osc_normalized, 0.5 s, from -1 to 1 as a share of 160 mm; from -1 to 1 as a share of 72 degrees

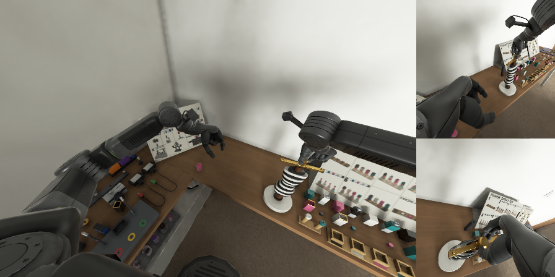R 496 -241 1084, 0 1 -100, 66 -75 -1, 19, tips 13 29 124, 23 64 125, 5 63 124, -10 42 57, -22 41 51. L 434 84 1106, -28 -47 -84, -86 52 0, 23, tips 15 -21 125, 15 -73 126, 6 -43 74, -10 -40 66, -21 -39 60. Base. Head 15 42. Camera 72 22 1494, 72 20 -66, 26 -97 0

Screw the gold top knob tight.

[-0.001, 0.009, 0.006, 0.000, -0.002, -0.414, 0.91, 0.000, 0.000, 0.000, 0.000, 0.000, 0.000, 0.000, 0.000, 0.000, 0.000, 0.000, 0.000, 0.000, 0.000, 0.000, 0.002, 0.006, -0.001, 0.000, 0.000, 0.000, 0.53, 0.000, 0.000, 0.000, 0.000, 0.000, 0.000, 0.000, 0.000, 0.000, 0.000, 0.000, 0.000, 0.000, 0.000, 0.000, 0.000, 0.000, 0.000, 0.000, 0.000]
